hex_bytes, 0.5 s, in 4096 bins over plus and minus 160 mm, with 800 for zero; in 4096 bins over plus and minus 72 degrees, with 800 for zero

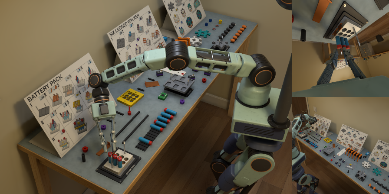R -141 1072 1049, 19 62 -77, 97 1 25, 21. Base. Camera 1173, 0 61 79, 100 -1 0

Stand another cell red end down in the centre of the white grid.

7CCA7E53072F858736D8D800800800
